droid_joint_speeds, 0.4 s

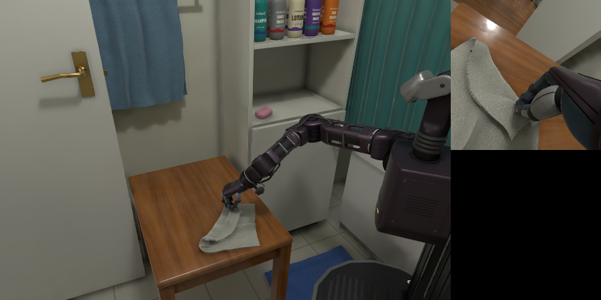R joints 87 25 -100 95 -131 57 -113, 574 5 562, 5 2 -100, 95 30 5, 0, tips 13 32 105, 18 39 104, 3 43 107, -11 38 102, -23 40 92. Torso joints 299. Camera 239 829 1299, 34 -80 -49, -92 -38 -2

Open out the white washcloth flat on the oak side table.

[0.03, -0.11, 0.04, -0.33, 0.04, -0.15, -0.15, 1.00, 0.000, 0.000, 0.000, 0.000, 0.000, 0.000, 0.000, 0.000, 0.000, 0.000, 0.000, 0.000, 0.000, 0.000, 0.000, 0.000]
